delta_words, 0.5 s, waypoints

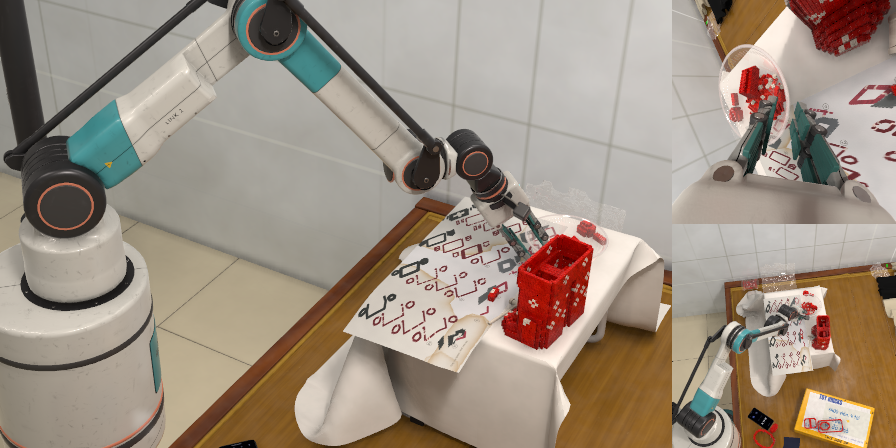R 362 1116 1649, 54 83 13, -81 56 -20, 27. Camera 1449, 0 55 84, 100 1 0

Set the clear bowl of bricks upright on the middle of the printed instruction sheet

R down 1 tipaway 0 close 27
